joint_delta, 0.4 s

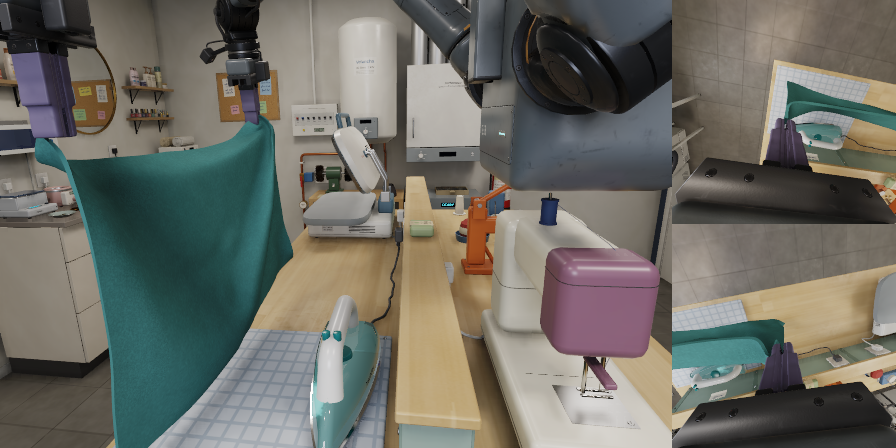R joints 142 17 -141 84 -77 45 -43, 542 -257 455, 0 -17 -98, 0 -98 17, 3. L joints 140 27 -137 83 -78 45 -47, 542 279 454, 0 0 -100, 0 -100 0, 2. Torso joints 630. Base. Camera 210 637 452, 17 -95 -25, -99 -16 -3

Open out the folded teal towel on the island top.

R501499499500499500498497 L500499501500500500501498 B499471500
